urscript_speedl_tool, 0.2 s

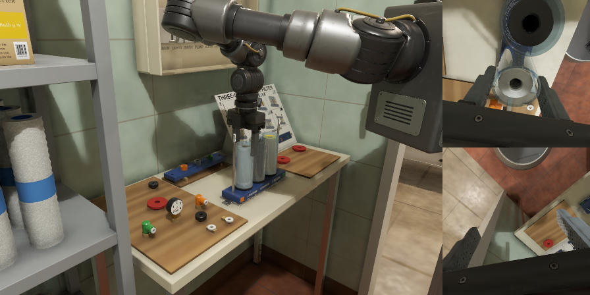R 577 58 966, 0 100 0, -95 0 -31, 110. L 76 334 912, 0 100 0, 73 0 -68, 57. Base. Camera 481, 0 34 94, 100 -1 0

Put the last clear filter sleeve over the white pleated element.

speedl(in_tool([0.000, 0.000, 0.000, 0.00, 0.00, 0.00]), a=5) # right
rq_move(0) # right
speedl(in_tool([0.000, -0.001, 0.002, 0.00, 0.00, 0.00]), a=5) # left
rq_move(87) # left
set_base([0.000, 0.000, 0.00])
